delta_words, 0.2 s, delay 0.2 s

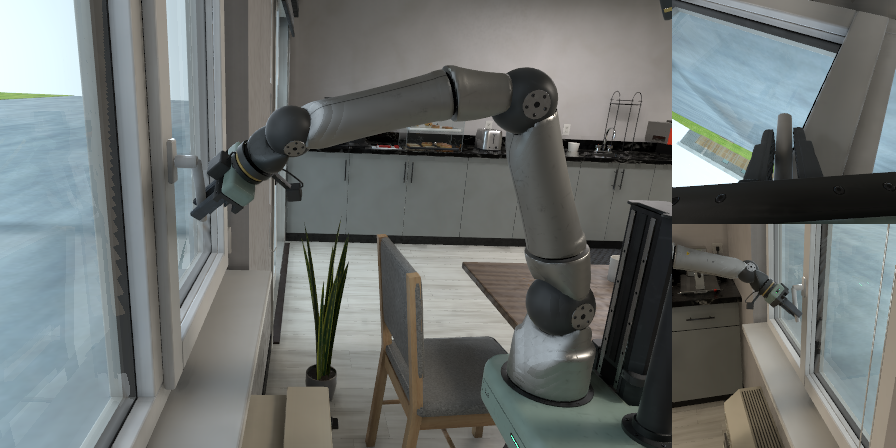R -224 213 826, -71 63 30, 7 49 -87, 19. Camera 1447, 1 27 96, 100 -4 0

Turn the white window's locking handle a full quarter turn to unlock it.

R left 2 up 28 away 35 tipaway 21 cw 1 tipleft 2 close 19
